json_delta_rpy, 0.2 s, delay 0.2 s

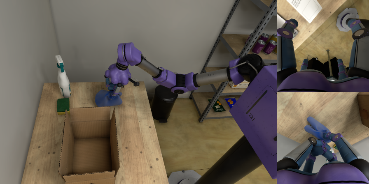R 661 -429 135, 22 0 -98, 98 2 22, 0, tips 0 21 146, 14 0 180, 0 -24 107, -14 0 180. L 444 406 299, 0 0 -100, 0 -100 0, 195, tips 0 110 179, 110 0 179, 0 -110 179, -110 0 179. Camera 781 300 940, -24 -64 -73, -97 21 13

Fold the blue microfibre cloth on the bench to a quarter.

{"right": {"position": {"x": 0.6, "y": -1.4, "z": 2.9}}, "left": {"position": {"x": 0.1, "y": 0.0, "z": 0.0}}}
